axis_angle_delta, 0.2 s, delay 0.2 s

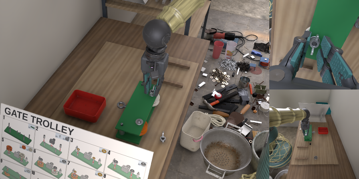R 610 2 104, 0 0 -100, 98 18 0, 24. Camera 287 699 875, 35 -61 -72, -86 -50 1

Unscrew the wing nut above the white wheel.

position: 0.0 0.0 0.0; gripper: 0.0
